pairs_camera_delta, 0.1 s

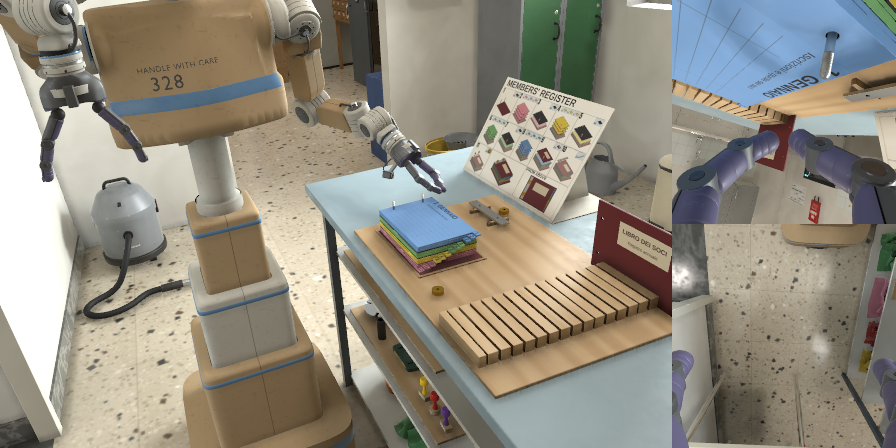R -394 -99 902, 10 88 46, 93 -24 26, 126, tips 0 -74 146, 0 74 147. L 247 -87 1327, 63 71 -30, 59 -18 79, 6, tips 0 11 146, 0 -11 146. Base. Camera 679, -10 -88 -46

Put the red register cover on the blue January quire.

R: position x=+1 y=-1 z=+0 rotation rx=+0.0 ry=+0.0 rz=+0.1 | L: position x=+59 y=+3 z=+17 rotation rx=+9.3 ry=+9.8 rz=-2.4 grip=-1 | base forward=+0 left=+0 turn_left=+0.0
